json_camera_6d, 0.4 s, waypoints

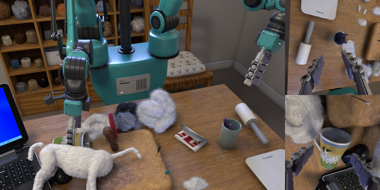R -234 135 874, -16 83 53, 0 54 -84, 91. L 378 -53 870, -28 89 36, -72 6 -69, 46. Camera 704, 0 -81 -58
{"right": {"position": [-0.234, 0.135, 0.874], "rotation": [0.987, 0.136, 0.084, -0.003, 0.541, -0.841], "gripper": 0.091}, "left": {"position": [0.378, -0.053, 0.870], "rotation": [0.637, 0.452, -0.625, -0.719, 0.055, -0.693], "gripper": 0.046}}

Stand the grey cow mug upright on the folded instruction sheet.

{"right": {"position": [-0.240, 0.171, 0.896], "rotation": [0.987, 0.145, 0.073, -0.018, 0.542, -0.840], "gripper": 0.091}, "left": {"position": [0.378, -0.052, 0.870], "rotation": [0.637, 0.452, -0.624, -0.719, 0.056, -0.692], "gripper": 0.046}}
